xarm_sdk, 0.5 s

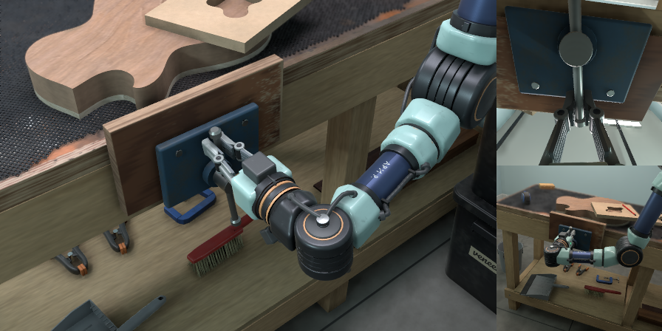R 385 28 870, 49 -87 0, 86 48 -15, 10. Base. Camera 415 701 1414, -8 -75 -65, -99 12 -1
arm.set_servo_cartesian([384.9, 27.6, 870.1, -89.0, 81.6, -149.7])
arm.set_gripper_position(87)
base.move(0.0, 0.0, 0.0)

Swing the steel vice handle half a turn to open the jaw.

arm.set_servo_cartesian([413.2, 41.5, 856.2, -90.7, 53.6, -150.7])
arm.set_gripper_position(10)
base.move(-0.1, -0.1, 0.0)
